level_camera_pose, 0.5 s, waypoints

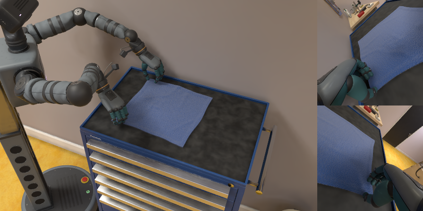R -165 947 952, 2 100 -2, 75 -3 -66, 28, tips 14 25 124, 21 69 125, 4 68 125, -12 69 122, -28 71 109. L -31 947 1206, 3 100 -2, -89 4 45, 29, tips 15 -25 124, 21 -69 125, 4 -69 126, -12 -70 122, -27 -71 109. Camera 964, 0 68 73, 100 0 0
R459737488502600498575497434028t500500500i500500500m500500500r500500500l500500500 L492737552503600498411504545029t500500500i500500500m500500500r500500500l500500500

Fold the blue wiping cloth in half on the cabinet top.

R459738488502600498575497434018t501507499i500497500m500497499r500493500l500493500 L492738552503600498411504545019t501494499i500502500m500504499r500507500l500507500
